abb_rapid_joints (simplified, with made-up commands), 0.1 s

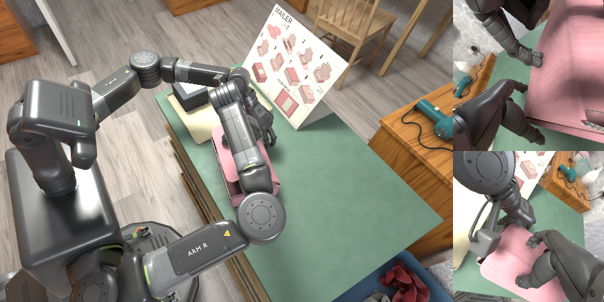R joints 111 9 -84 86 78 -97 88, 522 40 157, -29 7 -95, 93 -21 -30, 72, tips 14 4 125, 23 90 125, 7 91 125, -10 40 66, -21 39 59. L joints 99 29 -89 70 108 -56 -35, 632 80 59, 0 0 -100, -35 94 0, 96, tips 15 12 123, 24 -104 125, 7 -107 125, -10 -41 66, -21 -39 60. Torso joints 154. Base. Camera 241 -388 876, 27 48 -84, 87 -49 0
T_ROB_R: MoveAbsJ [111.0,9.0,-84.5,85.9,78.4,-97.1,88.3], v10, fine, tool0;
T_ROB_R: g_MoveTo 72.1;
T_ROB_R: Set_thumb [14.4,3.7,124.6];
T_ROB_R: Set_index [23.4,90.2,125.4];
T_ROB_R: Set_middle [6.5,91.2,125.0];
T_ROB_R: Set_ring [-9.6,40.2,65.8];
T_ROB_R: Set_little [-21.1,38.7,59.3];
T_ROB_L: MoveAbsJ [99.0,29.3,-89.4,70.2,108.2,-56.5,-35.4], v10, fine, tool0;
T_ROB_L: g_MoveTo 96.0;
T_ROB_L: Set_thumb [14.6,12.5,122.8];
T_ROB_L: Set_index [23.8,-104.4,124.8];
T_ROB_L: Set_middle [6.7,-106.6,125.4];
T_ROB_L: Set_ring [-9.7,-40.6,65.7];
T_ROB_L: Set_little [-21.1,-38.7,59.9];
Set_torso [154.2];
Set_base [0.0,0.0,0.0];

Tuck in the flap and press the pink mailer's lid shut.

T_ROB_R: MoveAbsJ [111.6,9.3,-86.8,91.9,73.3,-96.9,94.0], v300, fine, tool0;
T_ROB_R: g_MoveTo 70.6;
T_ROB_R: Set_thumb [14.6,4.5,123.6];
T_ROB_R: Set_index [23.4,90.7,125.2];
T_ROB_R: Set_middle [6.5,90.8,125.0];
T_ROB_R: Set_little [-20.9,38.6,59.2];
T_ROB_L: MoveAbsJ [99.0,30.5,-89.4,72.8,107.7,-56.2,-34.3], v150, fine, tool0;
T_ROB_L: Set_thumb [14.7,12.1,123.1];
T_ROB_L: Set_index [23.9,-105.5,124.5];
T_ROB_L: Set_middle [6.7,-105.9,125.3];
T_ROB_L: Set_ring [-9.8,-40.6,65.6];
T_ROB_L: Set_little [-20.8,-38.6,59.9];
Set_base [0.0,-0.1,0.0];
